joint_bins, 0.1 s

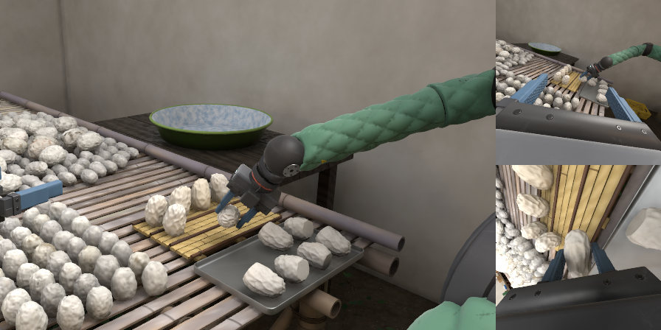R joints 95 24 -109 97 -119 46 126, 875 80 85, 50 33 -80, -45 -68 -57, 49. L joints 5 48 26 112 116 -65 136, 669 517 304, 58 -81 -7, -81 -58 1, 110. Torso joints 581. Camera -47 557 561, 83 -46 -32, -48 -88 4

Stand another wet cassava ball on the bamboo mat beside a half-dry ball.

122 128 136 121 139 125 143 108 128 128 128 128 128 128 128 255 129
